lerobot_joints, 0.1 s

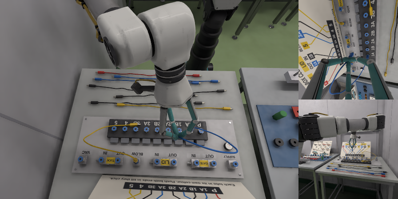R joints 107 63 -95 89 -87 72 70, 658 -305 196, 40 15 -91, -69 70 -19, 0, tips 0 -4 200, 3 3 199, -5 4 200. Torso joints 310. Base. Camera 762 -381 654, -43 0 -90, 3 100 -1
{"j1.pos": 106.7, "j2.pos": 62.9, "j3.pos": -94.6, "j4.pos": 89.2, "j5.pos": -87.1, "j6.pos": 72.0, "j7.pos": 69.6, "grip.pos": 0, "thumb_x.pos": 0.0, "thumb_y.pos": -4.3, "thumb_z.pos": 199.5, "index_x.pos": 3.0, "index_y.pos": 3.3, "index_z.pos": 198.7, "middle_x.pos": -4.6, "middle_y.pos": 3.9, "middle_z.pos": 200.5, "t1.pos": 309.8, "forward.pos": 0.0, "left.pos": 0.0, "turn_left.pos": 0.0}

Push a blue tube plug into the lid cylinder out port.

{"j1.pos": 103.1, "j2.pos": 59.6, "j3.pos": -95.0, "j4.pos": 83.9, "j5.pos": -88.7, "j6.pos": 66.5, "j7.pos": 66.8, "grip.pos": 17, "thumb_x.pos": 0.0, "thumb_y.pos": 16.0, "thumb_z.pos": 190.6, "index_x.pos": -18.6, "index_y.pos": -10.9, "index_z.pos": 186.8, "middle_x.pos": 21.7, "middle_y.pos": -12.8, "middle_z.pos": 186.5, "t1.pos": 309.8, "forward.pos": 0.0, "left.pos": 0.0, "turn_left.pos": 0.0}
